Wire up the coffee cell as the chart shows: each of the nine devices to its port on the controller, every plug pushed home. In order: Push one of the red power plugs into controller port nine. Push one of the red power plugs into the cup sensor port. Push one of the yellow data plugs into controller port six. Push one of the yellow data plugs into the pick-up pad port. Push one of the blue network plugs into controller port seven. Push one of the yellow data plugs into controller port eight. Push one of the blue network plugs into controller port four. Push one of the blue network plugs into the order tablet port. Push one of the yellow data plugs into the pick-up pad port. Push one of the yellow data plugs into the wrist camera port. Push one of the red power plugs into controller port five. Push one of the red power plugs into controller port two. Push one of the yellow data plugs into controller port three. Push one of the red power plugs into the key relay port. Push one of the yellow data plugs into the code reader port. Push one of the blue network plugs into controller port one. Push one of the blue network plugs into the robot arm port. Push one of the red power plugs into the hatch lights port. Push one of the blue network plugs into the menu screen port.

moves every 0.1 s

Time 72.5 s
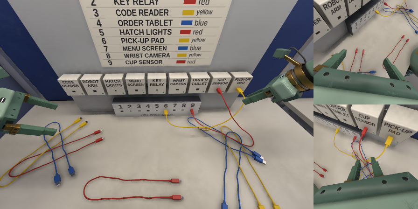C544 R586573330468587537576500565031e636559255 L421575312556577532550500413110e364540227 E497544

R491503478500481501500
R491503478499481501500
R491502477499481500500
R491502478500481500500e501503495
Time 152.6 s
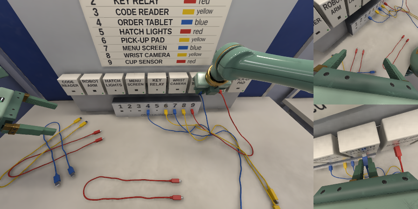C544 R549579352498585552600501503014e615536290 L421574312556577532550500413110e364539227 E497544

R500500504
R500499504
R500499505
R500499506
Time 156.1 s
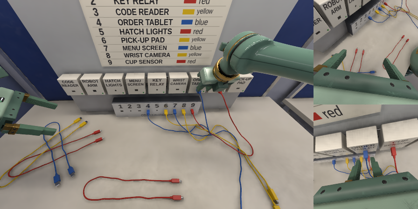C544 R550572347491585552599501515029e618534287 L421574311556577532550500413110e364539227 E497544

R506494477500484500500
R508498474500482500500
R509501473499481500500
R509500473499481500500
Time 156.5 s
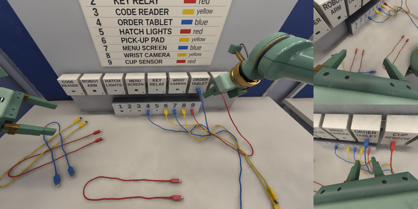C544 R553571336478585548592501540033e627536277 L421574311556577532550500413110e364540227 E497544

R509501473500481500500
R509501472500480500500
R509501472499481500500
R509501472499481500500
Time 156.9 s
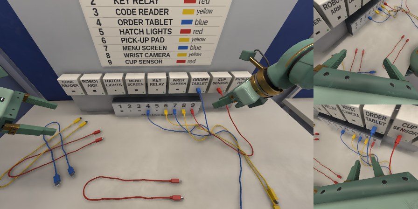C544 R557571324466585540576500564033e634538264 L421574311556577532550500413110e364540227 E497544

R509501472500481500500
R509502473500481500505
R510503474499481501500
R512505476499481500500
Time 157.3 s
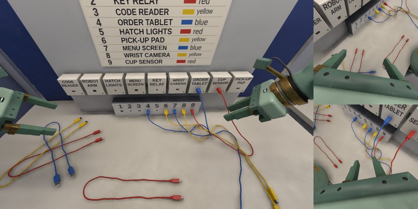C544 R561572313455585529555501583038e639539252 L421574312556577532550500413110e364539227 E497544

R513508479499481500500
R514510481499480500500
R514512482500480500500
R515511482500481500500
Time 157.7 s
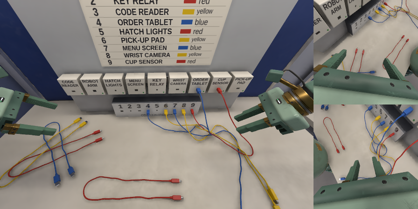C544 R567577305449585515529501596038e641539242 L421574311556577532550500413110e364539227 E497544

R515511481500481500500
R516511482500481500500
R516511482500481499500
R516511482500481499505
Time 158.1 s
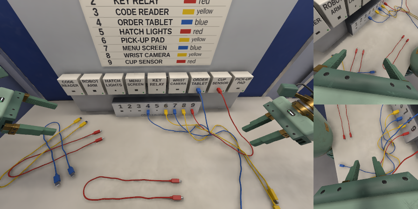C544 R574581297447585501502500600039e641539236 L421574311556577532550500413110e364539227 E497544

R516511482499481500500
R516511482499480500500
R516511482500481499500
R516511481500481499500
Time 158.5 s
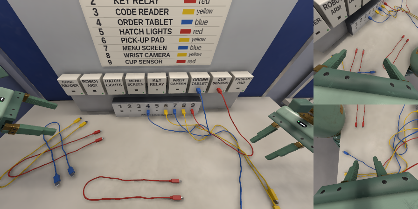C544 R581586289449585485473501596043e641539233 L421574311556577532550500413110e364539227 E497544

R516511482500481500500
R516511484500481500500
R515512486500481499500
R514513488500481499500
